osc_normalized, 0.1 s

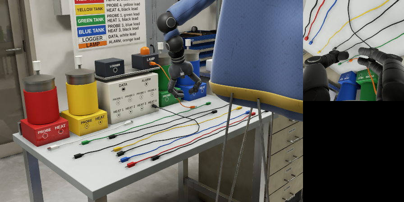R 637 -437 127, -1 -33 -94, 79 57 -21, 23, tips 0 -23 159, 15 21 160, -15 22 161. Base. Camera -270 896 575, 62 -73 -28, -77 -64 -3

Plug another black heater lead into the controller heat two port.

[-0.043, -0.087, -0.016, 0.014, -0.019, -0.091, 0.69, 0.000, 0.000, 0.000, 0.000, 0.000, 0.000, 0.000, 0.000, 0.000, 0.000, 0.000, 0.000]
